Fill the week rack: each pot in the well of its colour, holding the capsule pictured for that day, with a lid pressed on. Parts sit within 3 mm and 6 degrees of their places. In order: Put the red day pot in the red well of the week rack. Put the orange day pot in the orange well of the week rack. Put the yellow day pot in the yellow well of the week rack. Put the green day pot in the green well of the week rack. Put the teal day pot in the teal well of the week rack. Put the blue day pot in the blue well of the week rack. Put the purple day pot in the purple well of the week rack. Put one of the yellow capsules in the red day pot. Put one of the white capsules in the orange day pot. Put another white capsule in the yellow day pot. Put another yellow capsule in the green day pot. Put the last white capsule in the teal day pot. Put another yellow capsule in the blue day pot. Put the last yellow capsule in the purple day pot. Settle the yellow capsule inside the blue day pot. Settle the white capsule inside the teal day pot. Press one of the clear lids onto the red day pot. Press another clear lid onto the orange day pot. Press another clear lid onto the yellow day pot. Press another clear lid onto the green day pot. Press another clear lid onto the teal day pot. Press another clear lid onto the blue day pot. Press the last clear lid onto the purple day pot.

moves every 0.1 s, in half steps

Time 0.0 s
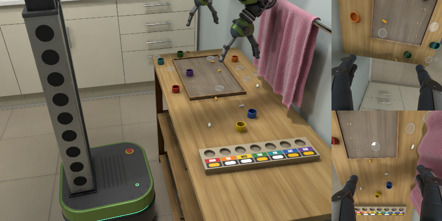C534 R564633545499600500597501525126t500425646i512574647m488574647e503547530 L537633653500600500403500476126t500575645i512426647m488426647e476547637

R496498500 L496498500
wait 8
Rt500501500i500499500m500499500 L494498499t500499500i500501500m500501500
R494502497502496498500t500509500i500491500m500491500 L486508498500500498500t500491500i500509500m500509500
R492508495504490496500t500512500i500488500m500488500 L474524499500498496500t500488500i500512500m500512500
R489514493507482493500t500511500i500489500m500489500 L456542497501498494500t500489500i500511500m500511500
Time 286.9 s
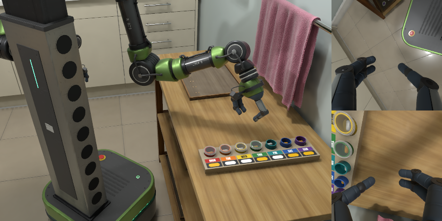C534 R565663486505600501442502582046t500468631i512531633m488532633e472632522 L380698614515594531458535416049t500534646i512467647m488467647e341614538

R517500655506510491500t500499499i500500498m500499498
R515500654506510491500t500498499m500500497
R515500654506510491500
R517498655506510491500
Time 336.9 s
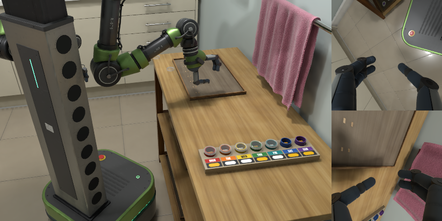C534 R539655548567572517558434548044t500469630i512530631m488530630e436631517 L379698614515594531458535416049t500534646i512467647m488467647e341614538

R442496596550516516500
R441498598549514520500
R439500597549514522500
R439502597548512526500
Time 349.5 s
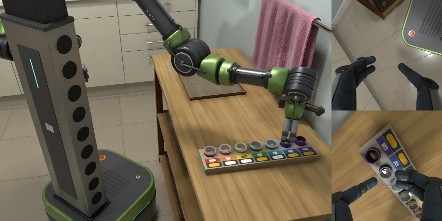C534 R591664458499600498464498407033t500473629i512524630m488524631e512607490 L380698613515594531458535416049t500534646i512467647m488467647e342614538

hold
R497498506
R497498504
hold
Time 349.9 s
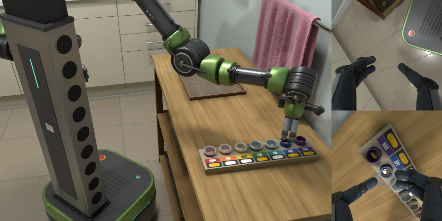C534 R591664459499600498464498407033t500473629i512524630m488524631e512608490 L380698613515594531458535416049t500534646i512467647m488467647e342614538

hold
R498516500504500501500
R498532500508500501500
R498536500
R500528500
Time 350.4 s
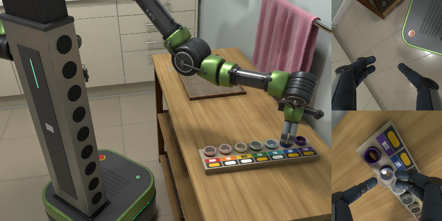C534 R591667459499600500464500407033t500473629i512524630m488524631e513607489 L380698613515594531458535416049t500534646i512467647m488467647e342614538

R500516500
R500512502
R498510502
R498510502
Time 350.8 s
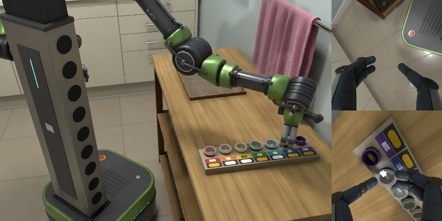C534 R591671458499600501464501407033t500473629i512524630m488524631e514606489 L380698613515594531458535416049t500534646i512467647m488467647e342614538

hold
R498500502t500499500i500501500m500501500
Rt500497500i500502500m500503500
R498494502t500496500i500504500m500504500
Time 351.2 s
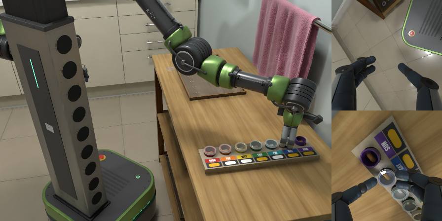C534 R591671459499600501464501407035t500472629i512524630m488525631e514606489 L380698613515594531458535416049t500534646i512467647m488467647e342614538

R498486502t500496500i500504500m500504500
R498478502t500498500i500504500m500504500
R498480502i500503500m500502500
hold
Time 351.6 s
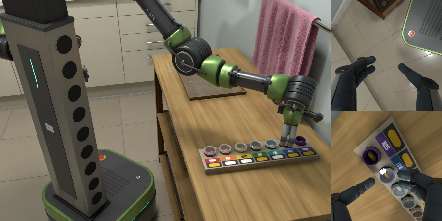C534 R591670459499600501464501407043t500469629i512528631m488529631e513606489 L380698613515594531458535416049t500534646i512467647m488467647e342614538

hold
hold
hold
R500496502494500501500t500508501i500492500m500491500
R501496504488500502500t500501500i500499500m500498499
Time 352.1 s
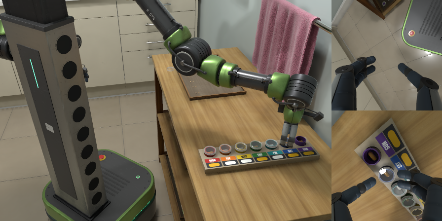C534 R591669459499600500464500407037t500472630i512526631m488526631e513606489 L380698613515594531458535416049t500534646i512467647m488467647e342614538

R501498506488500502500t500506498i500495499m500495498
Rt500505500i500495500m500495500
Rt500504500i500495500m500496500
Rt500504501i500496501m500496501
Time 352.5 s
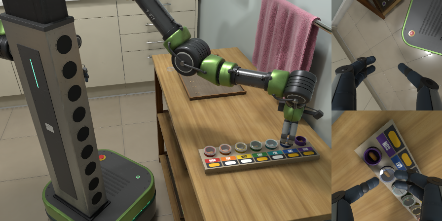C534 R591669459498600496464495407028t500477629i512522630m488522630e513608491 L380698614515594531458535416049t500534646i512467647m488467647e342614538

R498498500498500500500t500504500i500495500m500495500
Rt500504500i500495500
Rt500505500i500495500m500495500
Rt500504500i500495500m500495500
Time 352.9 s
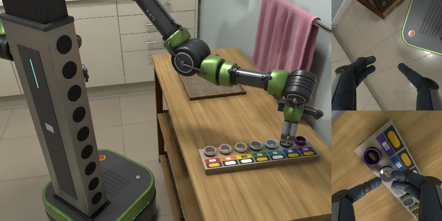C534 R591669459498600495464494407017t500482629i512517631m488516630e513608491 L380698613515594531458535416049t500534646i512467647m488467647e342614538

Rt500504500i500495500m500495500
Rt500504500i500495500m500495500
Rt500504500i500496500m500496500
Rt500501499i500498499m500499499
Rt500506496i500495497m500495497
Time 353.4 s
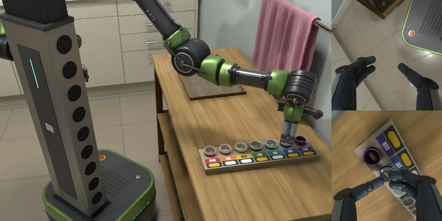C534 R591669459498600495464494407007t500487629i512511631m488511630e513608491 L380698613515594531458535416049t500534646i512467647m488467647e342614538

Rt500501500i500499500m500499500
R500500502t500503499i500497499m500497499
R500502502t500500503i500501502m500501502
R498506502t500502500i500498500m500499500
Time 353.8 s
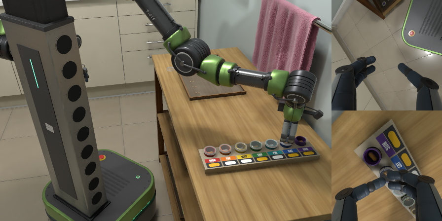C534 R591669459498600495464494407002t500490628i512509630m488509629e513608491 L380698613515594531458535416049t500534646i512467647m488467647e342614538

R498508502t500500502i500501501m500501501
hold
R498506500t500499501
R498504500
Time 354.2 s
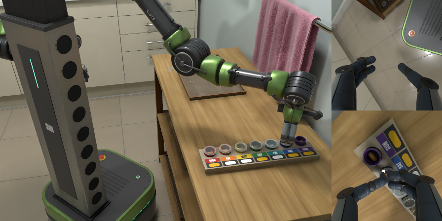C534 R591670459498600495464494407001t500491629i512509630m488509630e513608491 L380698614515594531458535416049t500534646i512467647m488467647e342614538

Rt500498501
R498498500
R498494500t500493502i500505500m500505500
R498488500t500485501i500511500m500511500
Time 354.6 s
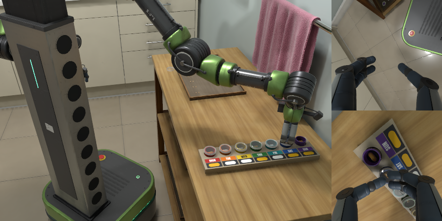C534 R591670459498600495464494407004t500489629i512510630m488510630e513608491 L380698613515594531458535416049t500534646i512467647m488467647e342614538

R498486502t500491502i500504500m500504500
R498486502t500488500i500509500m500509500
R498486502t500488499i500514500m500514500
Rt500490499i500513500
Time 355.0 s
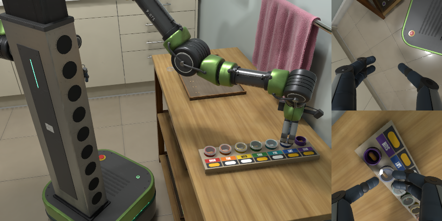C534 R591668459498600495464494407031t500474630i512521631m488521630e513608491 L380698613515594531458535416049t500534646i512467647m488467647e342614538

Rt500495500
Rm500503500
hold
hold
R496494499502504500500t500498501i500503501m500503501
